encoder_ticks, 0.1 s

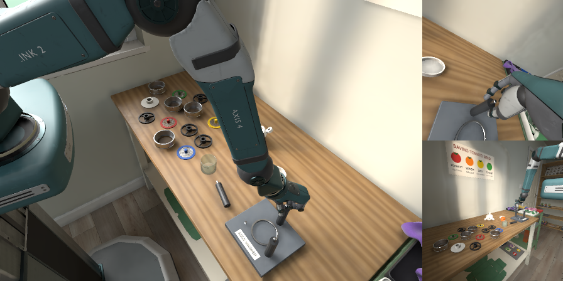R joints 25 61 101 -19 0, 588 -226 103, 0 0 -100, 91 -42 0, 1, tips 3 35 124, 27 58 126, 7 45 70. Torso joints 823. Camera 259 -436 718, 30 62 -72, 90 -43 0
2329,2746,3193,1833,2050,1,3,35,124,27,58,126,7,45,70,823

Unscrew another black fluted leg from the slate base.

2329,2747,3193,1833,2050,5,1,31,124,29,61,125,6,45,69,823
